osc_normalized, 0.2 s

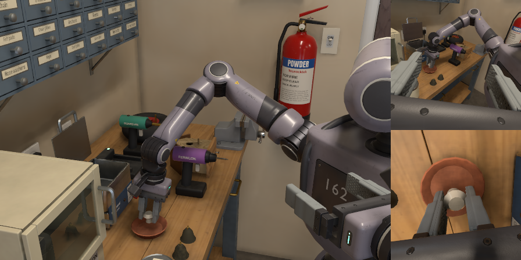R 409 -448 932, 10 -10 -99, 69 -71 14, 29. L 361 102 1296, -16 -98 -7, -99 16 -3, 94. Camera 766 438 1605, -46 -80 -40, -87 50 0

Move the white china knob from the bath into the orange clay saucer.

[0.000, 0.002, -0.003, 0.000, 0.000, 0.000, 0.48, 0.000, 0.000, 0.000, 0.000, 0.000, 0.000, -1.00]
